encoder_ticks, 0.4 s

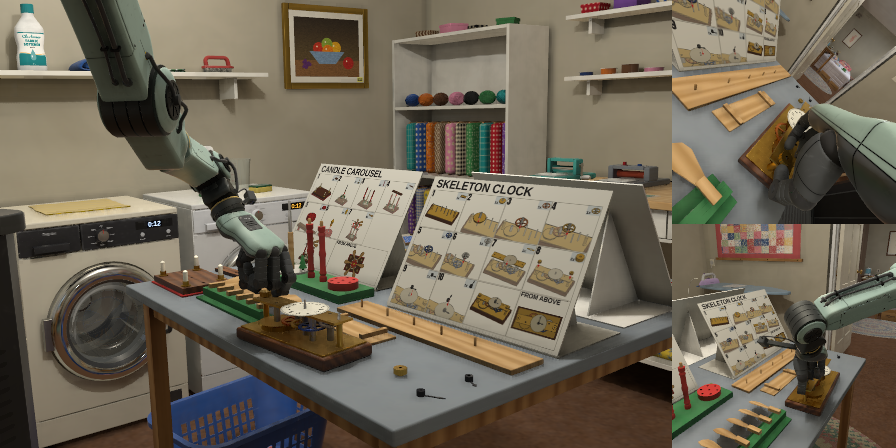R joints -23 31 42 -30 -96 126, 570 97 73, -1 0 -100, -18 -98 0, 16, tips 22 32 129, 23 81 130, 8 53 89, -13 48 79. Torso joints 841. Base. Camera -456 -642 415, 86 49 -16, 49 -87 -3
1782,2400,2527,1709,958,3485,16,22,32,129,23,81,130,8,53,89,-13,48,79,841,0,0,2048

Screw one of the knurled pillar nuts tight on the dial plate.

1768,2274,2736,1640,1030,3231,16,22,31,128,23,81,130,8,53,89,-13,48,80,841,0,0,2048
